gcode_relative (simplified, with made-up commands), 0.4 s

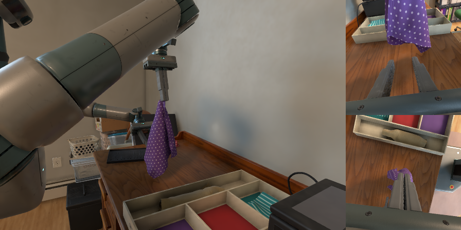R 540 95 346, 1 -26 -97, -100 -1 0, 2. L 562 233 103, 0 -91 -41, -100 0 0, 41. Base. Camera 158 -584 423, 52 84 -18, 85 -52 2

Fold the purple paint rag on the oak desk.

T1 G91 G1 X-0.4 Y-0.1 Z1.9 A0.6 B0.5 C10.4 S0.0
T2 G91 G1 X-1.6 Y0.1 Z1.4 A-0.6 B0.1 C0.0 S40.6
